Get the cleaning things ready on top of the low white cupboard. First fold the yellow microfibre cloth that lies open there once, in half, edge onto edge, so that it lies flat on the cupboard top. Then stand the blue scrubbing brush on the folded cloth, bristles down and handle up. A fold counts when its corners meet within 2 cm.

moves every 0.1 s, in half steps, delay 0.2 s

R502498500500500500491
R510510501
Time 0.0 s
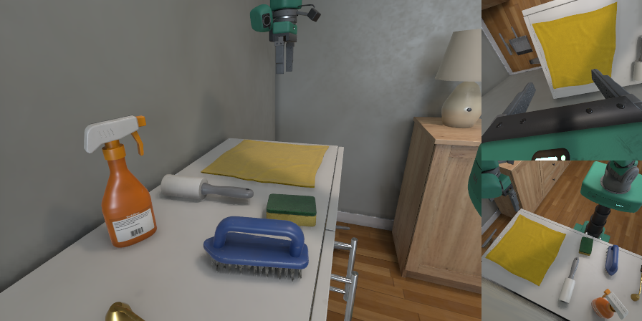C521 R533510454501600499460499408110e562427404

R526528504500500500475
R542544506
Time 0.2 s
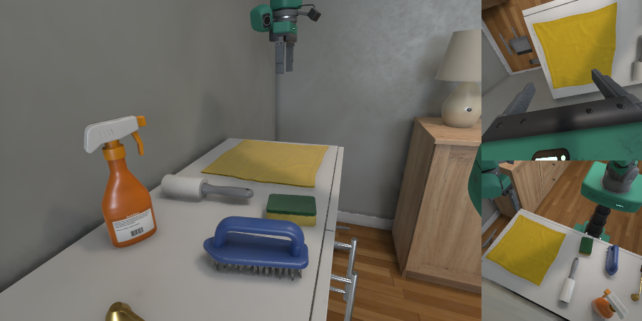C521 R533511454501600499460499408101e562427404

R553558508500500500483
R559570509
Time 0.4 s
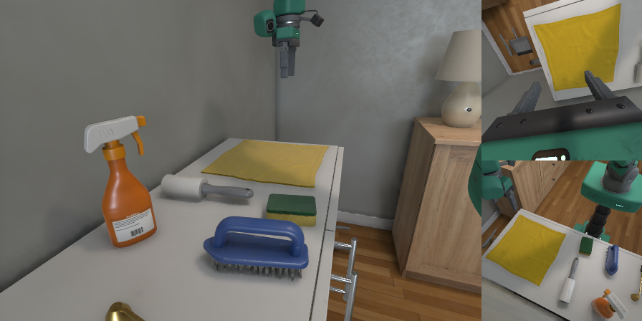C521 R537515455501600499461499408085e563427405

R559572509502502500483
R561572509
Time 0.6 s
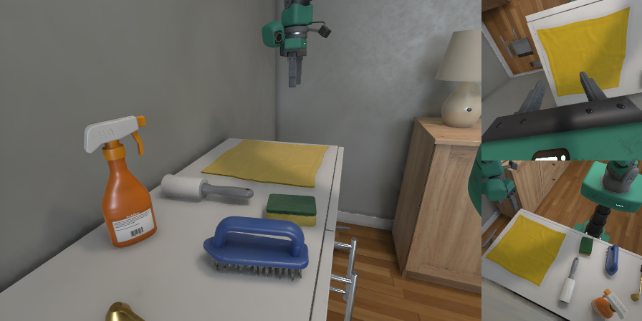C521 R543523456501600499460499408068e567429406

R561572511502500500489
R561576509
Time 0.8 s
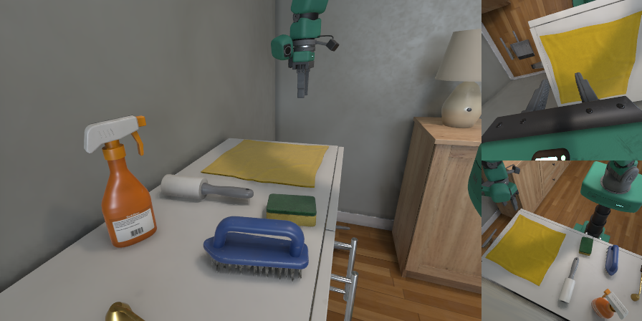C521 R550531457501600500460500409051e570433409

R559576511
R555574508
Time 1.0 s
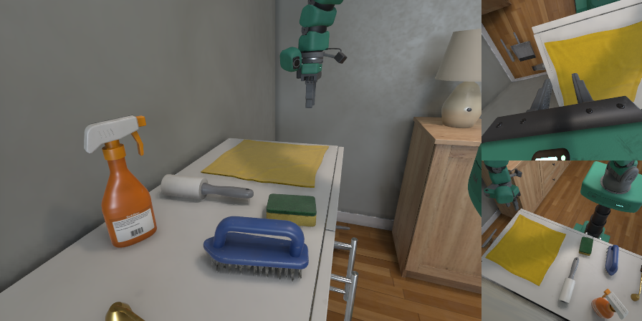C521 R557540458500600500460500408040e574436412

R551574507500502500500
R542564506
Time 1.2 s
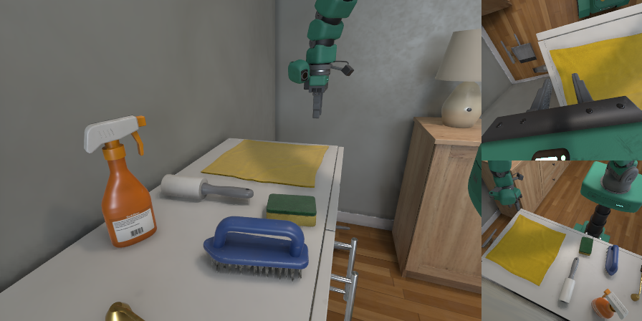C521 R563549459500600500460500408040e578441415

R529550506
R518530503502500500500
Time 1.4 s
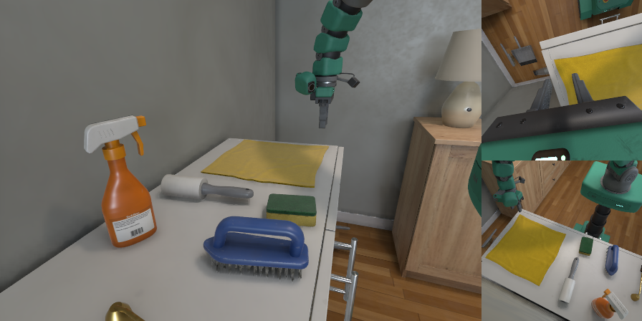C521 R568557460500600499459499409040e582447418

hold
hold
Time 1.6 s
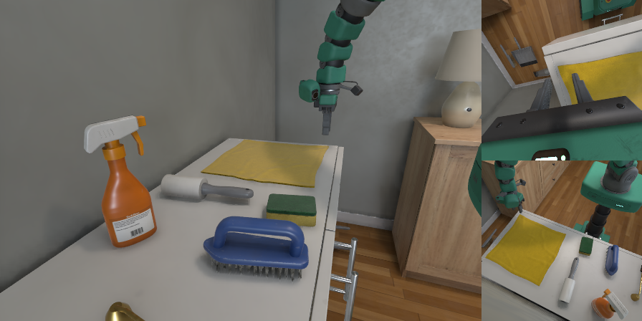C521 R571563460500600499459499409040e584451421

R500498500
hold
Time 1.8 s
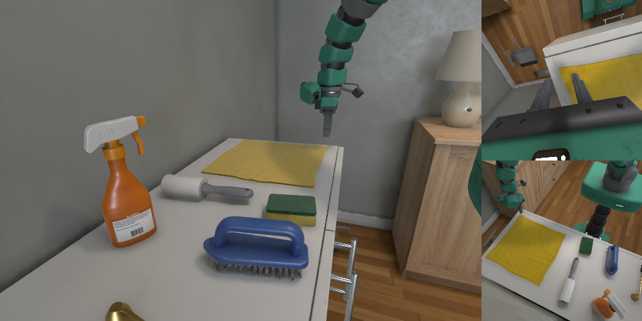C521 R571563460500600500459500409040e585452421

R500510500
R498526500
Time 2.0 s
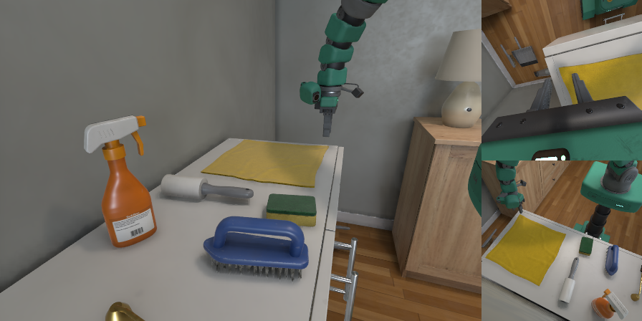C521 R571563460500600500459500409040e584452421

R498538500
R498540500
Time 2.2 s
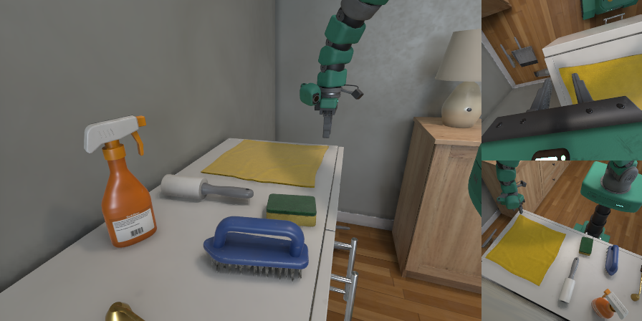C521 R571565460500600500459500409040e584453421

R500534500
R500528498
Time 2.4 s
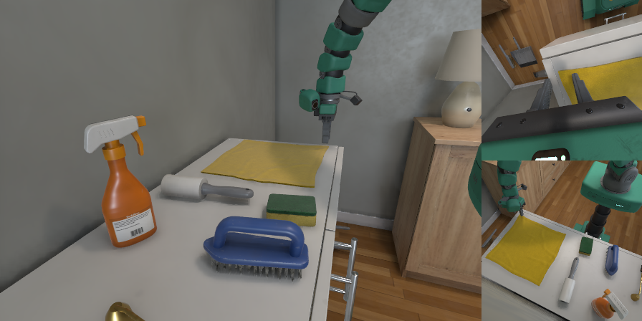C521 R571570460500600500459500409040e584456423

R502520498
hold
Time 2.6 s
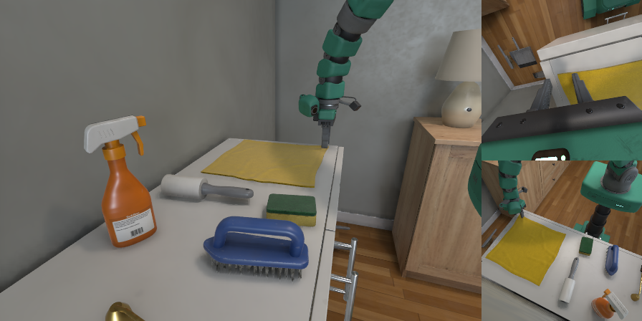C521 R571574460500600500459500409040e583459424

hold
R499508494502500500488
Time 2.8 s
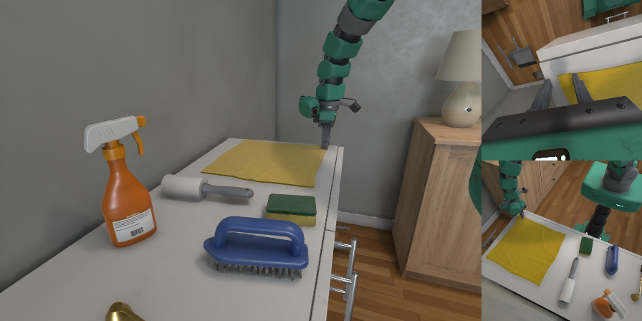C521 R571574460500600500459499409039e583460424

R497506490502500498474
R496506487500500498500
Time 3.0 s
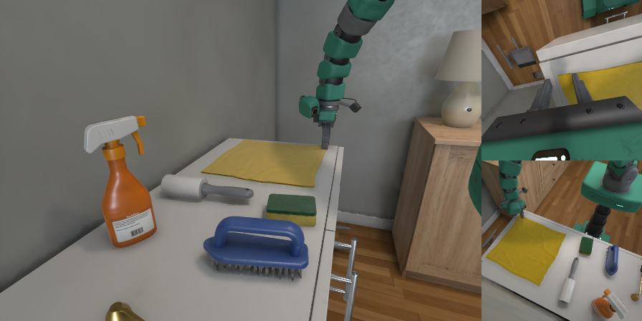C521 R571574460499600499459499409039e583461424

R495506489500500500493
R496506487500500500493
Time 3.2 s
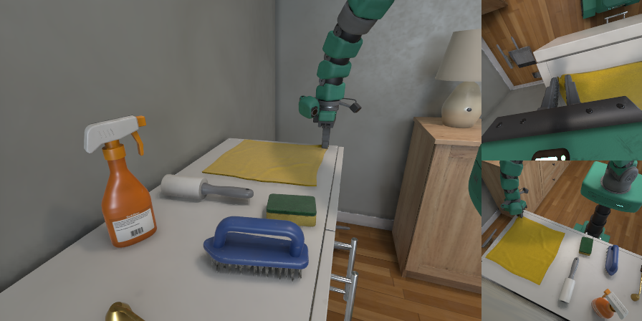C521 R570574459500600500459500409013e583460424

R496506487
R498506488
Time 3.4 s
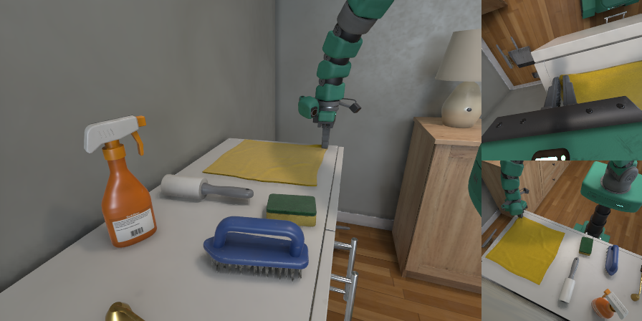C521 R570574458500600500459500409006e583460423

R497506490
R499506490
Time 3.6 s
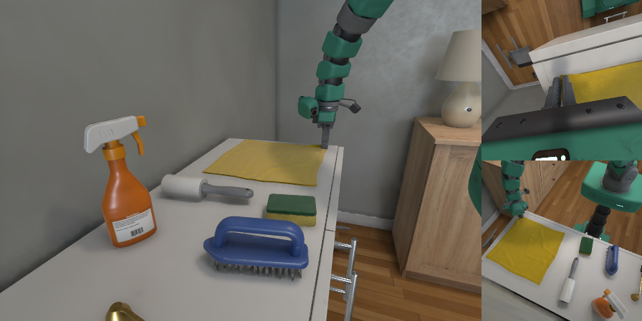C521 R569574457500600500459500409006e582459423

R497502490500500500490
R497484490
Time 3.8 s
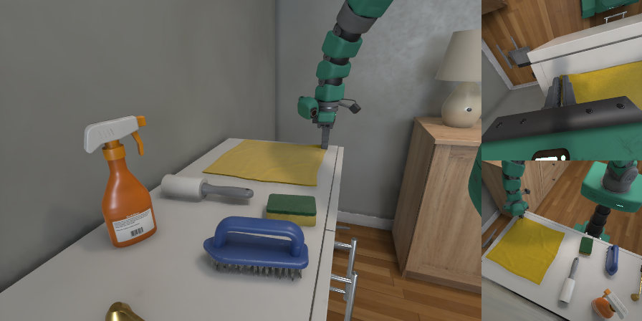C521 R569574456500600500459500409006e582459422

R498462488
R493440477
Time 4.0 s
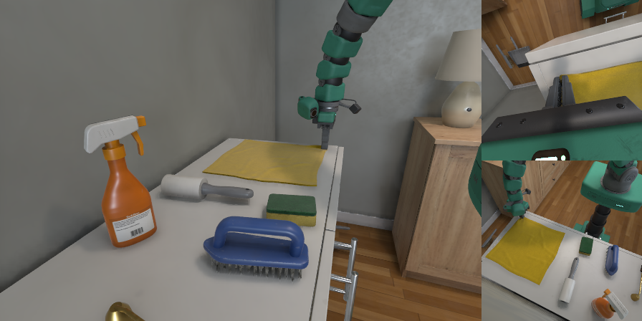C521 R569574455500600500459500409004e581459422

R485430462
R478434444
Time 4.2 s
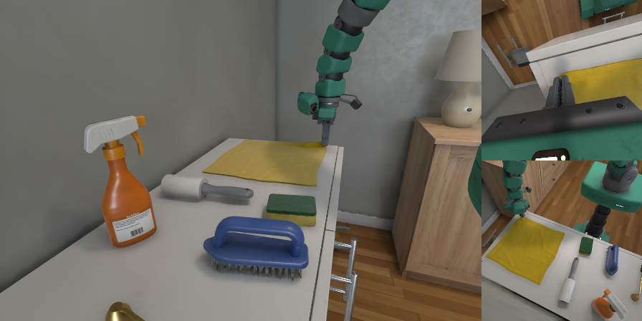C521 R568569454500600501459501409004e582455420

R473442433
R470454427
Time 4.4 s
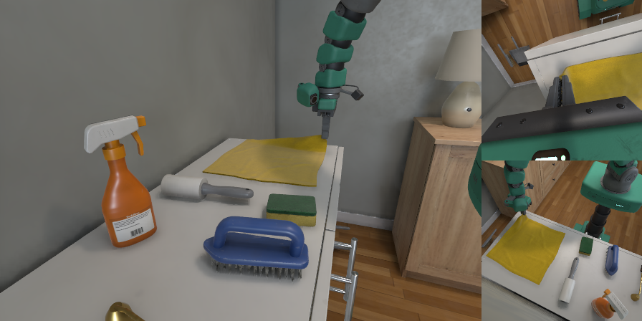C521 R566561449500600502459501409004e581448415

R467464418
R466476414
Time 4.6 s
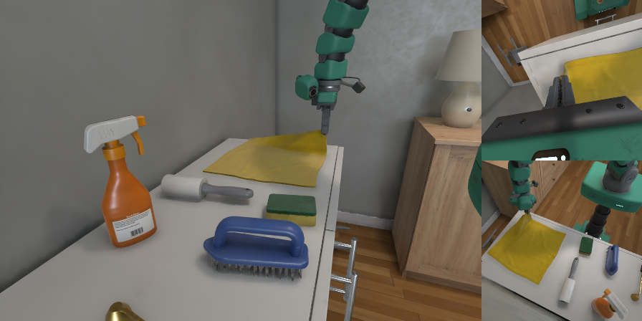C521 R563555442500600502459502409004e579442409

R466482416
R464492414
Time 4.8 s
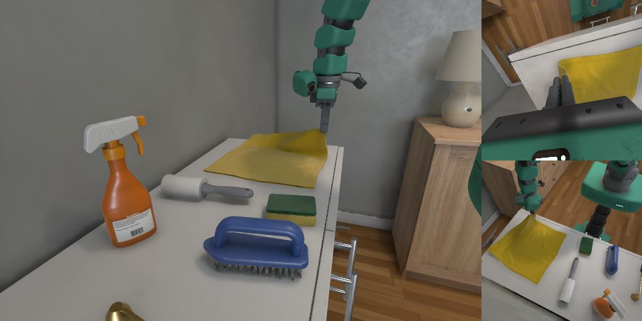C521 R559552433500600502459501409004e576437402

R464500414
R466510412
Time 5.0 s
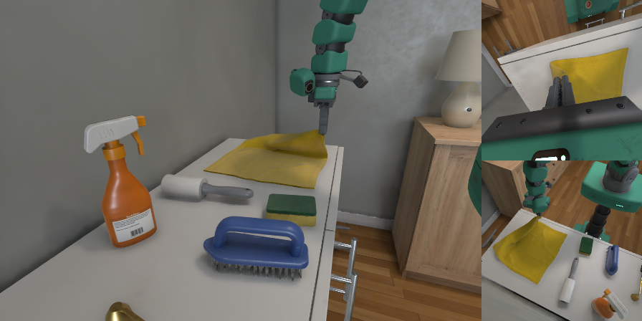C521 R555551424500600502459501409004e573434395

R465520418
R467534420496502501500
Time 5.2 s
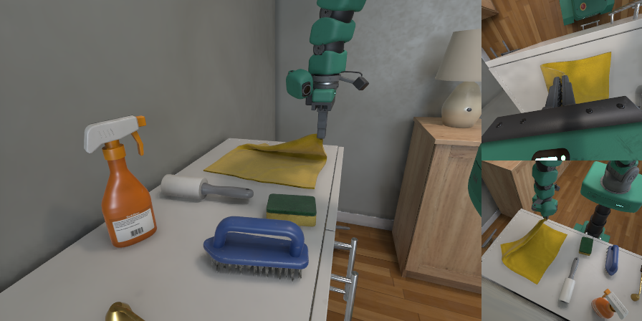C521 R551552414500600501459501409004e568433389

R472542429
R479546447
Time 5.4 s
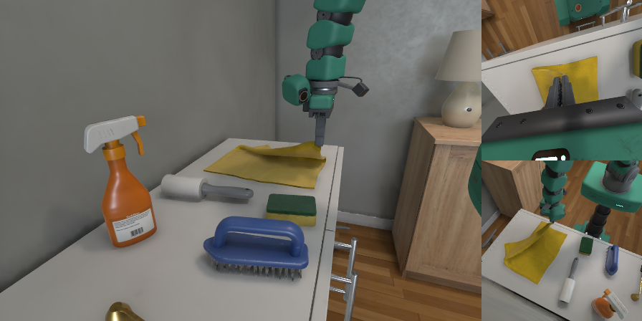C521 R547555405500600501459501409004e564433384

R487544462
R492524483
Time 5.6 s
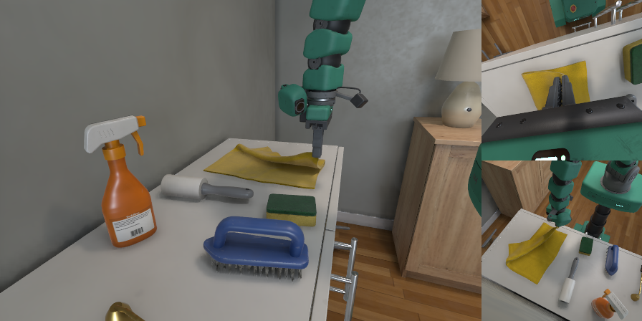C521 R544560398500600500458500409004e559436381

R497504493
hold
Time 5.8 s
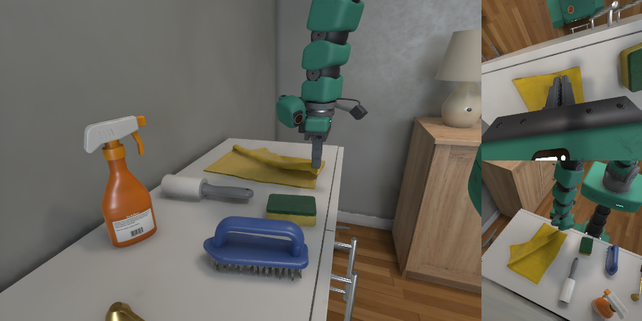C521 R543565395500600500458500409004e556440380

hold
hold
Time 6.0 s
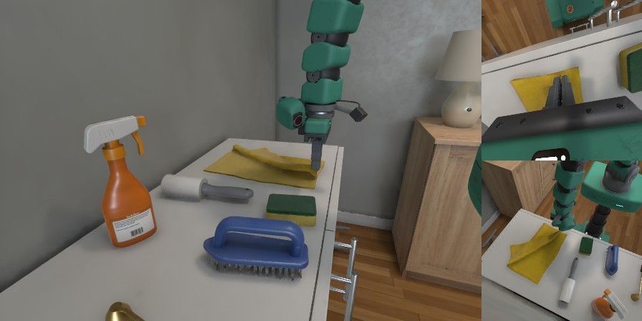C521 R543565395500600500458500409004e555441380

hold
R502496500
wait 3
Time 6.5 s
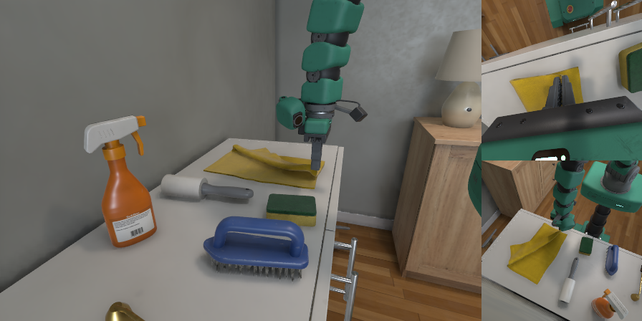C521 R543565395500600500458500409004e555440380

R497510492
R492522483
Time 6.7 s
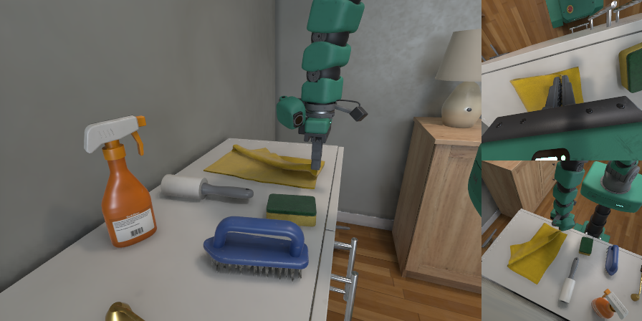C521 R543564395500600500458500409004e555440380

R492528485
R495526491502500500522
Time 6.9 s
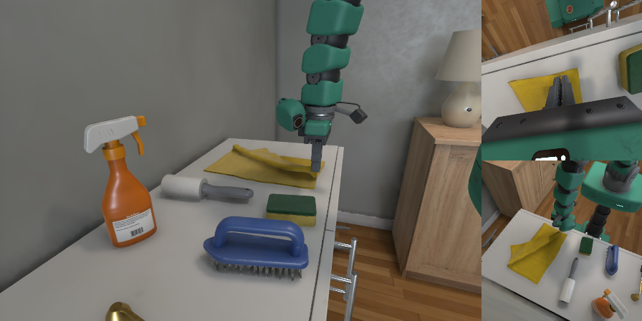C521 R542566393500600500458500409004e555441380

R499516496
hold
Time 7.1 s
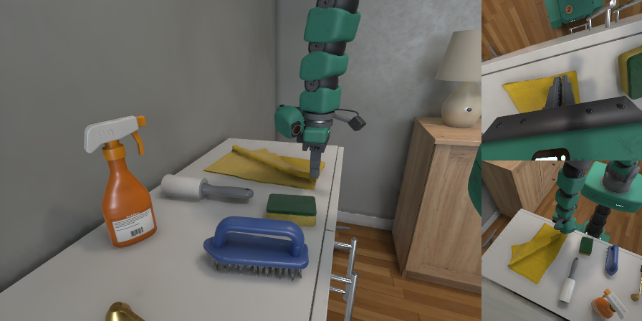C521 R542570392500600500458500409004e552444380

hold
hold
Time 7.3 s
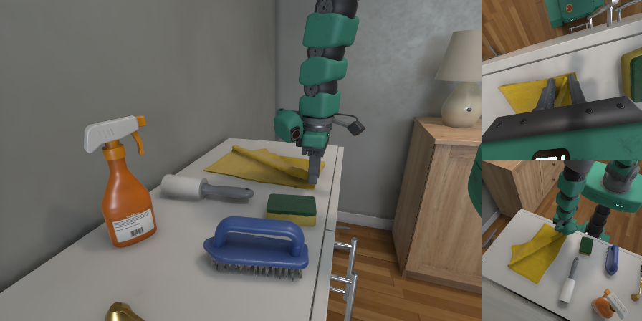C521 R541571392500600501458501409026e551446380

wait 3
R499474508498502500500
R493450521498506500504
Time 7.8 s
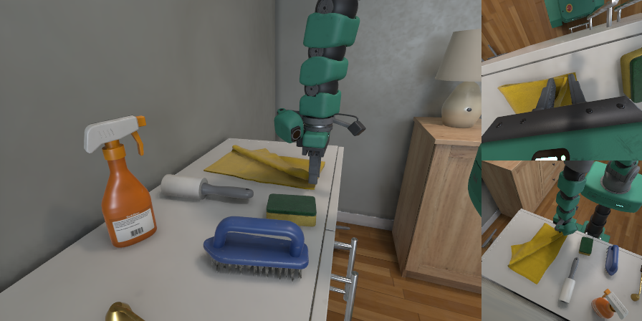C521 R541571392500600500458500409026e551446380

R485442546500518500500
R478444572502528500506e499472510
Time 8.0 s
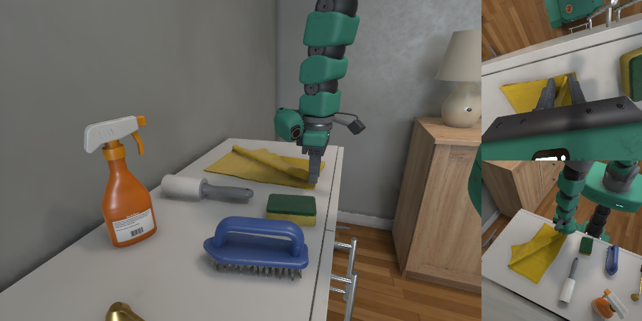C521 R541569392500600500458500409026e552444380

R471454587502532500500e491486523
R466466594500534500503e487500536
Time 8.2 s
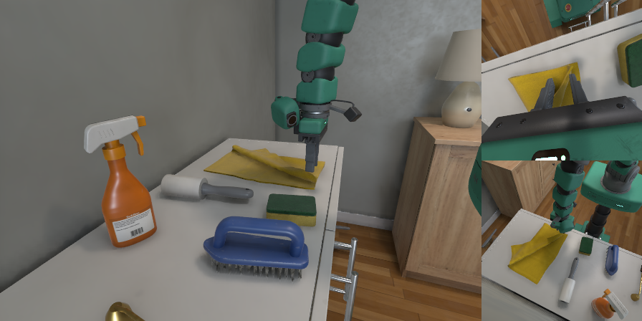C521 R540563397500600500452500412030e553440380

R468478598500536500500
R467484600502536500503
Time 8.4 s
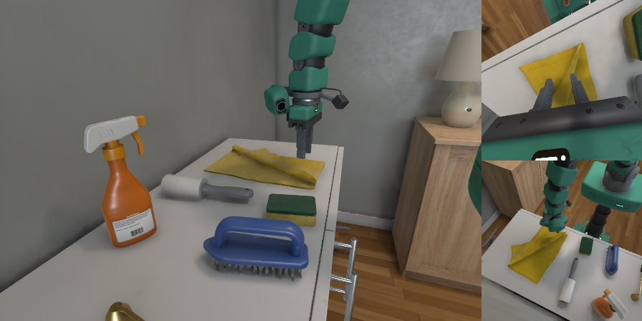C521 R537558406500600500442500419033e552438382

R467488602502536502500
R467496600502534502500
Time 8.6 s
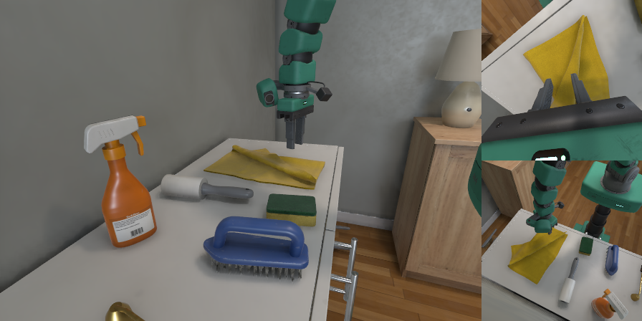C521 R533556417501600499431500428036e550439388

R467502600504534503500
R468510598504534503500
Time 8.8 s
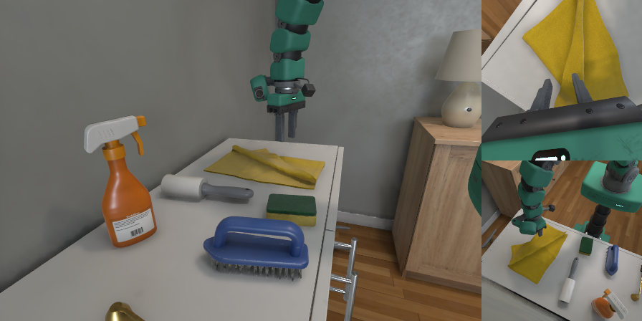C521 R529554428501600499422500438039e549442394

R468516598504534503500
R471524591502534502500
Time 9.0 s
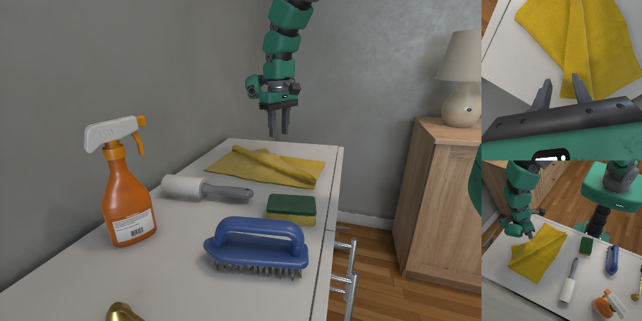C521 R525555439501600499414500448039e548447401

R478528572502528502500
R485528550504520503500
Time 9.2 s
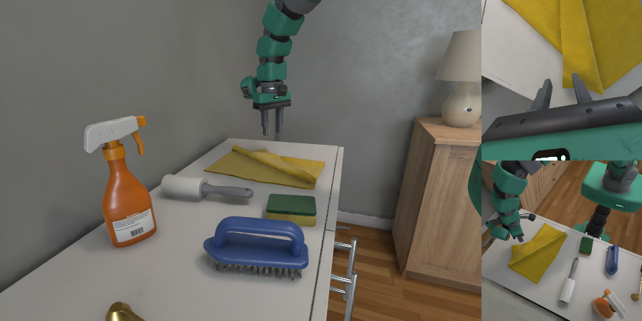C521 R522557450501600499408501460039e548454409

R493516523504510503500
R499504508
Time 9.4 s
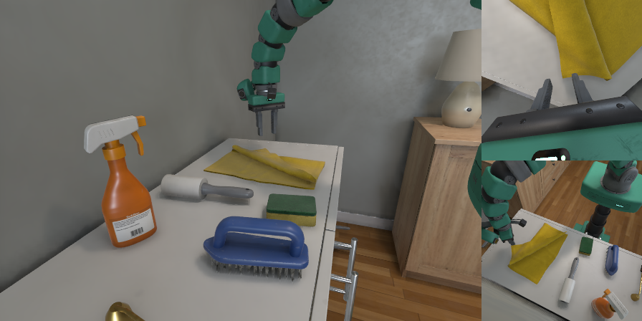C521 R519560458501600498404501470039e548462416

R500498502
hold
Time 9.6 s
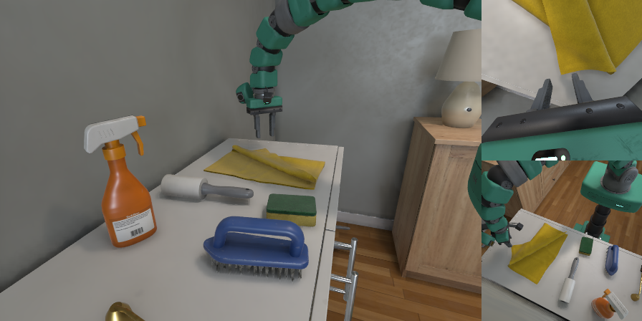C521 R518563461501600499403501475039e548465419

hold
hold
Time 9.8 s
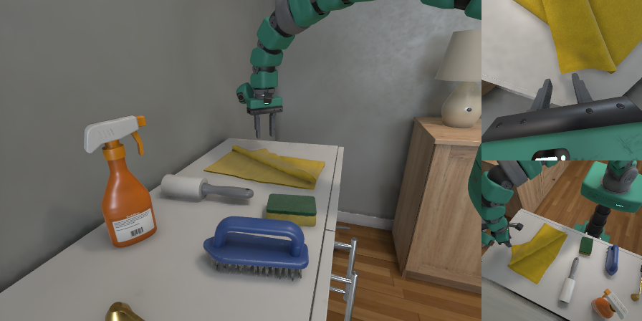C521 R518563461501600499403500475039e548465418

R501516494
R501534490
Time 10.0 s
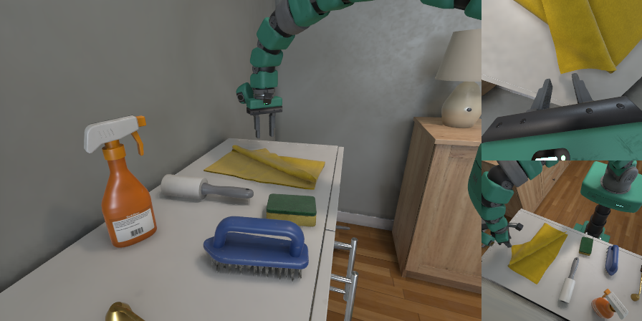C521 R518563461500600500403500475039e548465418

R501542490
R501540494
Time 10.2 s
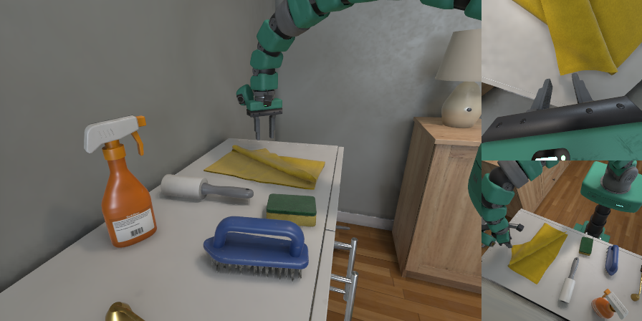C521 R518565461500600500403500475039e547466418

R500532498
R500520498502498500489
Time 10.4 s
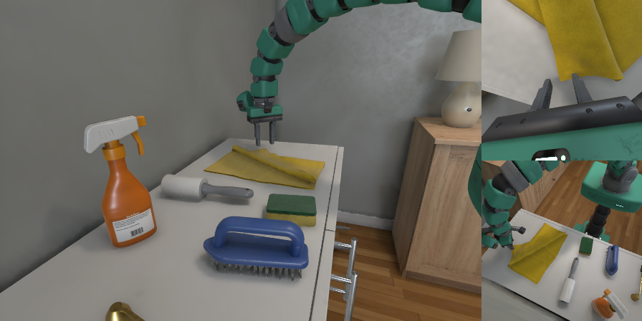C521 R518570460500600499403500475039e547469419

R496508497
R492502497500500500479
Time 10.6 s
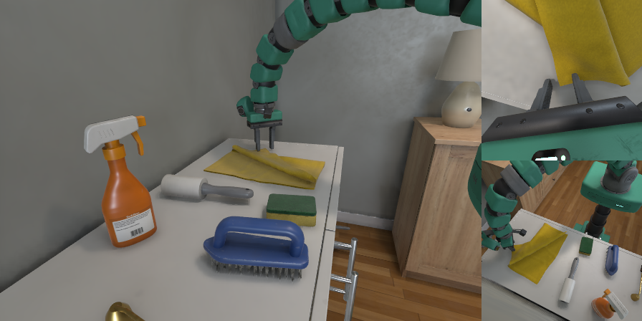C521 R518574460500600500403500474039e546472419

R490502497
R491502495500500500493
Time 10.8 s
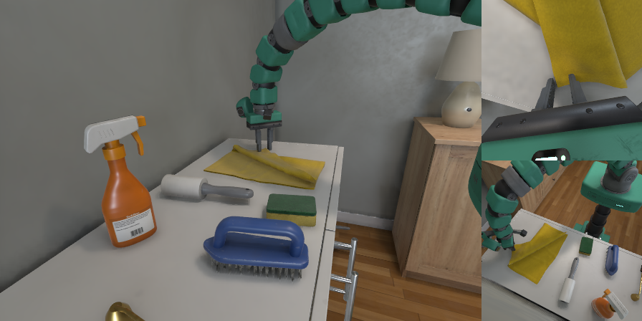C521 R517574459500600500403500474016e546473419

R489502494500500500493
R491502495
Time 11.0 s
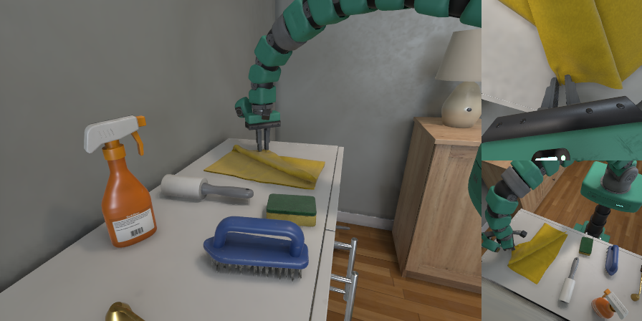C521 R516574459500600500403500474006e545473419

R492502497
R494502497
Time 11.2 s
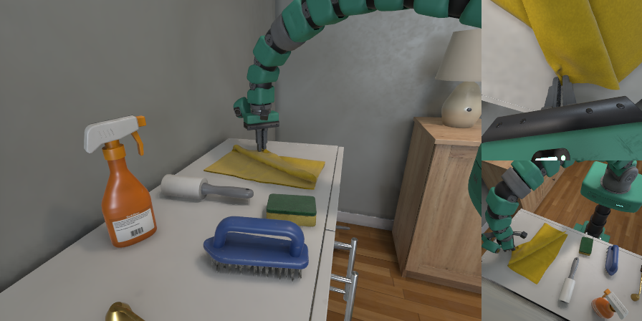C521 R514574459500600500403500474006e545473418

R494502497
R492498497
